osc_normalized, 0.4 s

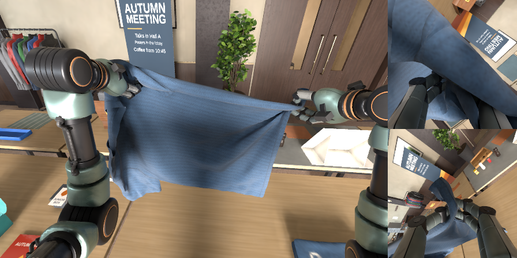R 645 -234 1481, 85 29 -43, -15 -65 -74, 0, tips 0 -6 143, 12 7 144, -12 8 144. L 644 237 1542, 93 -6 -35, 33 56 76, 0, tips 0 5 142, 12 -8 145, -12 -7 145. Base. Head 6 32. Camera 144 8 1700, 85 8 -53, 10 -100 0

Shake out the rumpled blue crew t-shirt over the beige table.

[0.099, 0.002, -0.137, -0.060, 0.163, -0.008, 1.00, 0.000, 0.000, 0.000, 0.000, 0.000, 0.000, 0.000, 0.000, 0.000, 0.105, 0.015, -0.160, -0.051, 0.262, 0.012, 1.00, 0.000, 0.000, 0.000, 0.000, 0.000, 0.000, 0.000, 0.000, 0.000, 0.000, 0.000, 0.000, 0.000, 0.000]
